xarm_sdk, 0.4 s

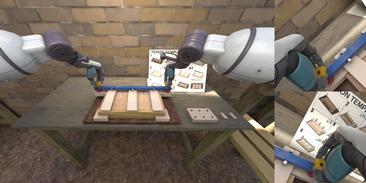R 763 -98 129, -1 1 -100, 100 5 0, 24, tips 20 34 153, 30 79 155, 5 77 154. L 699 323 129, 0 1 -100, -99 11 0, 24, tips 22 -36 153, 30 -80 154, 5 -80 154. Camera 264 13 420, 79 12 -60, 15 -99 0
right.set_servo_cartesian([763.0, -98.0, 128.8, -179.7, -0.7, 92.6])
right.set_gripper_position(171)
right.move_thumb(20.4, 33.7, 152.9)
right.move_index(30.4, 78.9, 154.8)
right.move_middle(5.3, 77.1, 154.0)
left.set_servo_cartesian([698.5, 323.2, 128.8, 179.7, 0.8, -96.5])
left.set_gripper_position(174)
left.move_thumb(21.5, -35.6, 152.8)
left.move_index(30.0, -80.2, 154.4)
left.move_middle(5.0, -80.4, 154.1)

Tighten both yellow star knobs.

right.set_servo_cartesian([765.2, -97.3, 126.7, -179.9, 0.1, 56.2])
right.set_gripper_position(63)
right.move_thumb(23.4, 54.2, 147.2)
right.move_index(29.4, 63.9, 150.2)
right.move_middle(5.8, 72.1, 152.1)
left.set_servo_cartesian([698.4, 324.7, 126.7, 179.7, -0.1, -132.9])
left.set_gripper_position(69)
left.move_thumb(23.5, -55.2, 147.0)
left.move_index(29.8, -66.5, 150.7)
left.move_middle(5.6, -74.9, 152.3)
